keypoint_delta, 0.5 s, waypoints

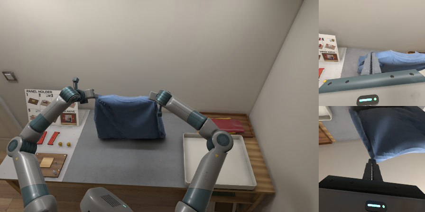R -5 874 951, -15 67 73, -95 -31 8, 4. L -389 874 966, 21 67 72, 95 -31 2, 4. Base. Camera 1349, 1 70 71, 100 -2 0

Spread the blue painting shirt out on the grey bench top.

R509556492493530466485526469 L494557493506530465515528464 B500500500
